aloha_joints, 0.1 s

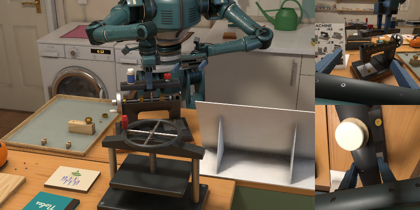R joints 82 42 -70 76 -100 102 -47, 551 -288 247, 0 0 -100, -98 20 0, 44. L joints 62 27 -103 124 -34 -61 -97, 414 -74 229, 76 -64 -6, -64 -74 -21, 110. Torso joints 506. Base. Camera 2088 -742 888, -87 27 -42, 31 95 -3
[1.090, 0.477, -1.802, 2.169, -0.602, -1.072, -1.694, 1.00, 1.428, 0.739, -1.222, 1.325, -1.740, 1.789, -0.822, 0.40, 0.506, 0.000, 0.000, 0.000]

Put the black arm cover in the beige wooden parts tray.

[1.089, 0.477, -1.803, 2.171, -0.602, -1.074, -1.695, 1.00, 1.432, 0.785, -1.207, 1.413, -1.715, 1.816, -0.797, 0.31, 0.506, 0.000, 0.000, 0.000]
